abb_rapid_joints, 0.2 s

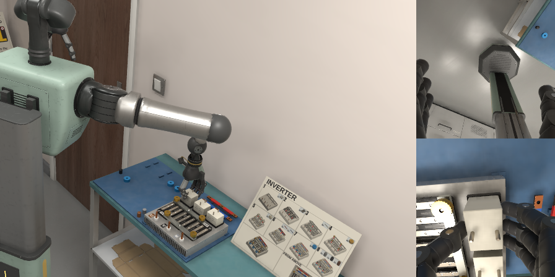R joints 74 74 -104 103 -63 -11 143, 408 -445 99, -1 -1 -100, 90 -44 0, 37, tips 0 -29 145, 23 26 146, 0 26 146, -23 26 146. L joints 150 37 -119 113 -84 46 -114, 438 209 547, 0 0 -100, 0 -100 0, 126, tips 0 76 145, 23 -74 147, 0 -74 147, -23 -74 147. Torso joints 921. Base. Camera -1084 -878 1239, 84 22 -49, 33 -93 14
T_ROB_R: MoveAbsJ [74.5,73.8,-104.4,102.8,-62.7,-10.7,143.0], vmax, fine, tool0;
T_ROB_R: g_MoveTo 36.5;
T_ROB_R: Set_thumb [0.0,-28.6,144.6];
T_ROB_R: Set_index [23.0,25.5,146.1];
T_ROB_R: Set_middle [0.0,25.6,146.1];
T_ROB_R: Set_ring [-23.0,25.8,146.2];
T_ROB_L: MoveAbsJ [150.3,37.2,-119.4,113.2,-83.7,46.1,-114.0], vmax, fine, tool0;
T_ROB_L: g_MoveTo 126.1;
T_ROB_L: Set_thumb [0.0,75.7,144.9];
T_ROB_L: Set_index [23.0,-74.1,146.5];
T_ROB_L: Set_middle [0.0,-74.1,146.5];
T_ROB_L: Set_ring [-23.0,-74.1,146.5];
Set_torso [921.3];
Set_base [0.0,0.0,0.0];

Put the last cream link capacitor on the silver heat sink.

T_ROB_R: MoveAbsJ [73.8,73.3,-104.6,102.2,-61.7,-10.8,142.7], vmax, fine, tool0;
T_ROB_R: g_MoveTo 21.6;
T_ROB_R: Set_thumb [0.0,-10.2,139.4];
T_ROB_R: Set_index [23.0,15.5,143.5];
T_ROB_R: Set_middle [0.0,16.1,143.5];
T_ROB_R: Set_ring [-23.0,15.6,143.5];
T_ROB_L: MoveAbsJ [150.3,37.1,-119.5,113.0,-83.7,46.1,-114.1], vmax, fine, tool0;
